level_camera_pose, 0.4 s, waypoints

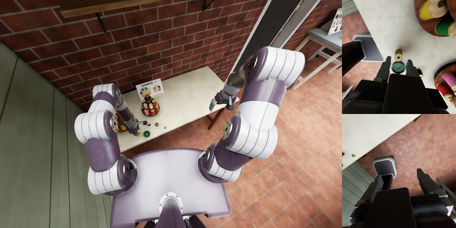R 296 613 406, 0 100 0, 100 0 10, 94. L -263 869 353, 0 100 0, 5 0 100, 43. Base. Camera 1745, 0 86 51, 100 0 0
R574653351500600500600500510094 L434717338500600500505500600043 B500500500

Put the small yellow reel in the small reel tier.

L434728338500600500505500600043
